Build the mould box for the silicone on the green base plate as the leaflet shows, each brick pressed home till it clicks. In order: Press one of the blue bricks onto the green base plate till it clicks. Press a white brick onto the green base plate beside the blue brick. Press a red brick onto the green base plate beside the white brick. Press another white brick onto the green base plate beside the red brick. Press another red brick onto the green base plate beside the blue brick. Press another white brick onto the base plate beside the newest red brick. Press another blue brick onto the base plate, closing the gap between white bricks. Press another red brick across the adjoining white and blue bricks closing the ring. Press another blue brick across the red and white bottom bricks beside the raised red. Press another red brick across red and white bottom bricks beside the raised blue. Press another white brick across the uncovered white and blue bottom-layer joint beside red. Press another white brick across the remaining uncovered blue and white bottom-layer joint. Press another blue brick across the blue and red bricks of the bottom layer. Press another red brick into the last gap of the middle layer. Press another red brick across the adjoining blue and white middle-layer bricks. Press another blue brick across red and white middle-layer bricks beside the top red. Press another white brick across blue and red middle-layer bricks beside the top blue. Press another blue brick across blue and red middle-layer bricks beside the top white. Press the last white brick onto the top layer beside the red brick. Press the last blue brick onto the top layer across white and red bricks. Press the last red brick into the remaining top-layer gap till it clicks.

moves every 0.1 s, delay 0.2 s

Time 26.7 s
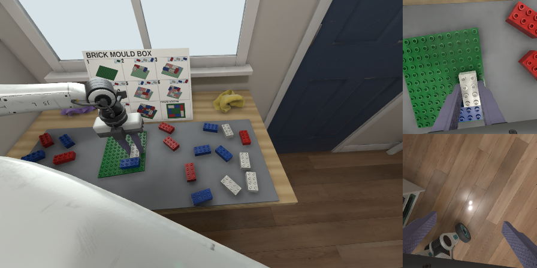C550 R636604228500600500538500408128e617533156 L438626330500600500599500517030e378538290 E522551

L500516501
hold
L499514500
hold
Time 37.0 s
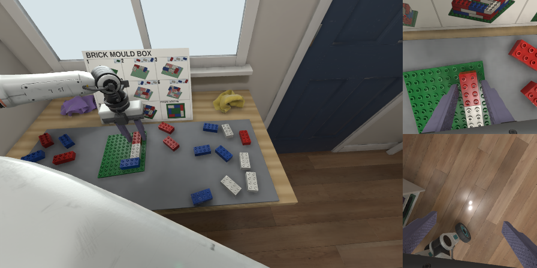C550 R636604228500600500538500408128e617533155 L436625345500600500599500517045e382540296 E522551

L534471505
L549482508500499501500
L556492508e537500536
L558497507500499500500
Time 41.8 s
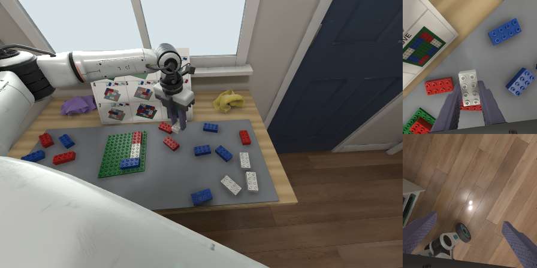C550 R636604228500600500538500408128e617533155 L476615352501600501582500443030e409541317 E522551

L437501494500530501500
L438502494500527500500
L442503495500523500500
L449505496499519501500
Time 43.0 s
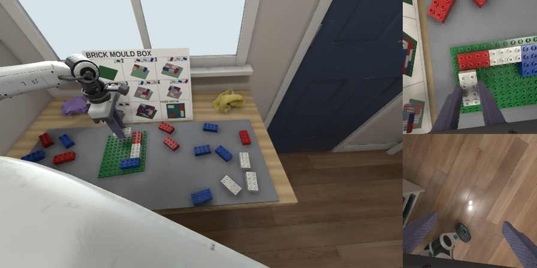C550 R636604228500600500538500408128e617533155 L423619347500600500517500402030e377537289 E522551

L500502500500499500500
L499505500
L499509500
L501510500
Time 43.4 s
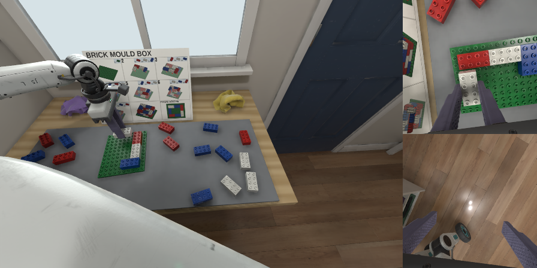C550 R636604228500600500538500408128e617533156 L423619347500600500517500401030e377537289 E522551

L503511500
L504510500
L503508500
L501505500
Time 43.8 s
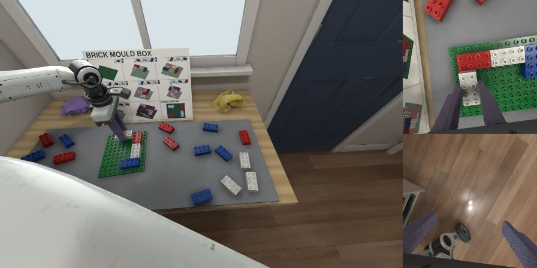C550 R636604228500600500538500408128e617533156 L423624347500600500517500401030e378538290 E522551

L500503503
L499502505
L500502501
L500503498
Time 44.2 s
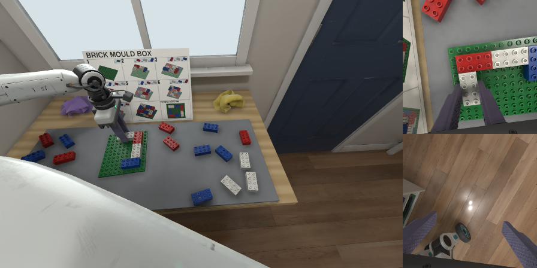C550 R636604229500600500538500408128e617533156 L424626348500600500517500401030e379538291 E522551

L500508497
L500514497
L500515498
hold
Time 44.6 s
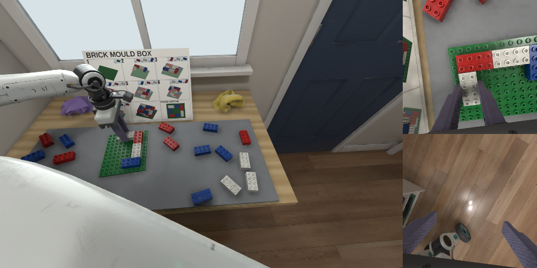C550 R636604229500600500538500408128e617533156 L424626348500600501517501401030e378538291 E522551

hold
L500507498
L500502498499500500515
L500501498
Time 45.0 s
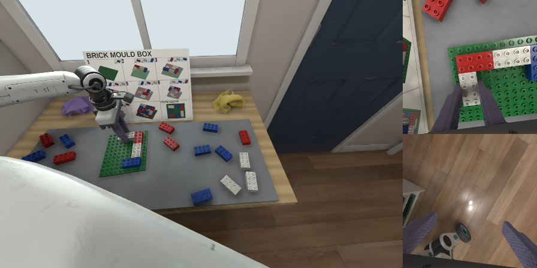C550 R635605229500600500538501408128e617533156 L424627348500600501517501401030e379539292 E522551

L500500498
hold
hold
hold
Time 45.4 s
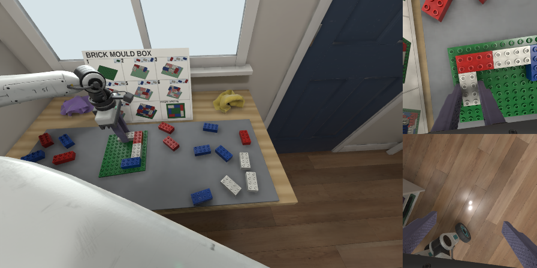C550 R636604228500600500538500408128e617533156 L424627347500600501517501401040e378538291 E522551

L500498500
L500489499
L501478500
L507469503500505500500
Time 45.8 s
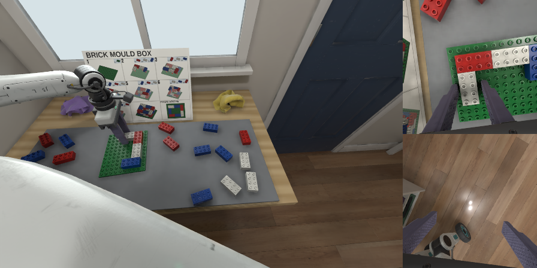C550 R636604228500600500538500408128e617533155 L424626347500600500517500401045e379538291 E522551

L517465506500512500500
L532471511499519500500e515497523
L544481516499524500500e525499533
L550491519500526500500e532501537
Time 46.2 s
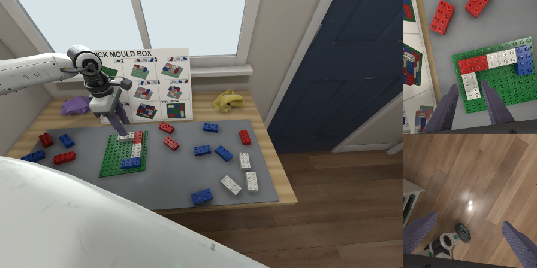C550 R636604228500600500538500408128e617533156 L429613349500600500505500400045e379537291 E522551

L550497519500525500500e534500535
L547500518500522500500e535501531
L542502516501518500500
L533504511501513500500
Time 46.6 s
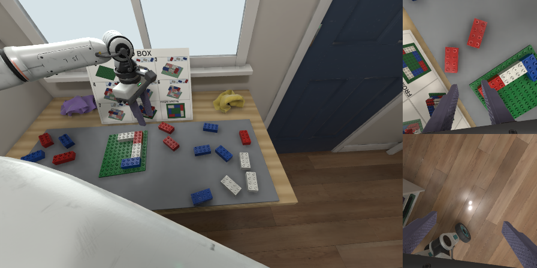C550 R636604228500600500538500408128e617533156 L450609357500600499467499406045e392536306 E522551

L523504508501508499500
L512502504500504499500
L504501501500501500500
L500500500
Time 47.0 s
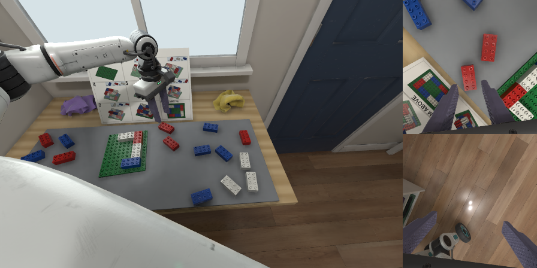C550 R636604228500600500538500408128e617533155 L463610361500600500451500413045e404538315 E522551

hold
hold
hold
L499513500
L498525500
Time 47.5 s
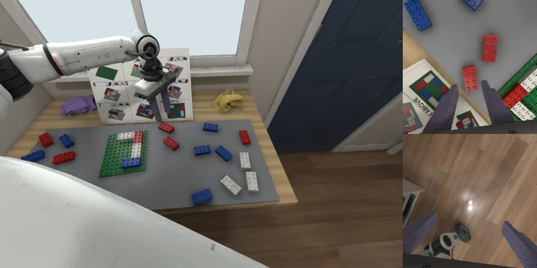C550 R636604228500600500538500408128e617533155 L464610361500600500451500413045e405538315 E522551

L499530500
L500528500
L500524500
L500519500
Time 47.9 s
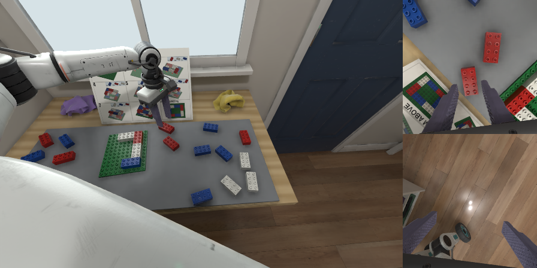C550 R636604228500600500538500408128e617533155 L463619361500600500451499413045e405541315 E522551

L500513500
L500507500500500500460
L500503500500500500460
L500501500500500500460
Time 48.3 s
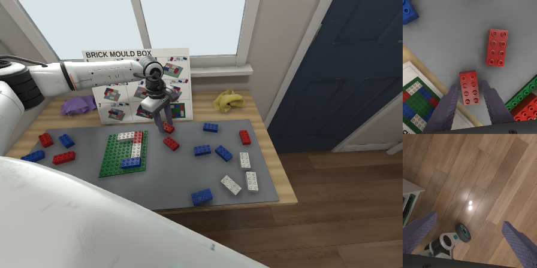C550 R636604228500600500538500408128e617533155 L463627361500600500451500413045e406544315 E522551

hold
L500500500500500500465
hold
L500498500
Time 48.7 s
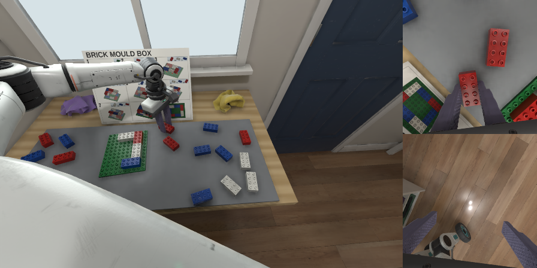C550 R636604228500600500538500408128e617533155 L463628361500600500451499413030e406545315 E522551

L500488501
L498477499501499500500
L490471489500495500500
L481471477500491500500
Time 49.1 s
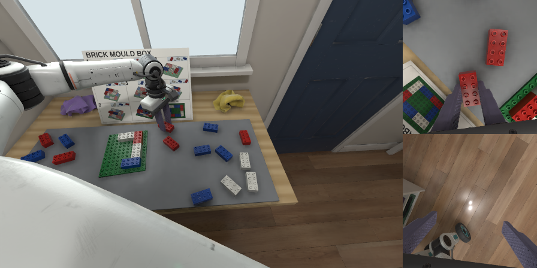C550 R636604228500600500538500408128e617533155 L463625361500600500451500413030e406544315 E522551

L471481466500487500500
L463491458499483500500
L460498455498480499500
L460501454499479500500
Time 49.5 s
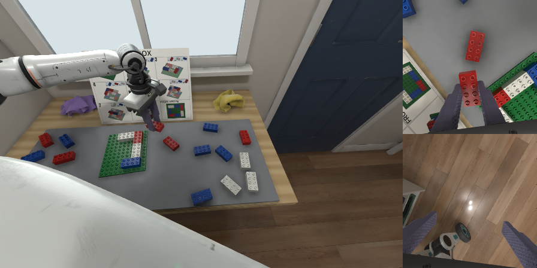C550 R636604228500600500538500408128e617533156 L453615350500600501465501406030e394539308 E522551

L461502453499479500500
L461503454499480500500
L464505458498483500500
L468507463498486500500
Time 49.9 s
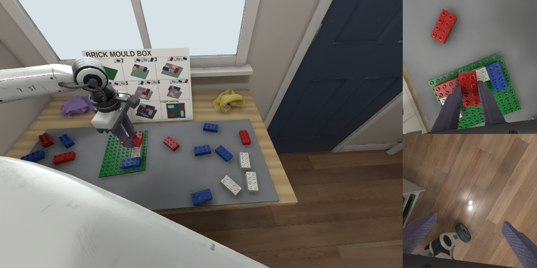C550 R636604228500600500538500408128e617533155 L436615330500600501496501400030e377536289 E522551

L476509472499490500500e488494466
L483510482500494500500e493499476
L491507491500497500500e498499488
hold
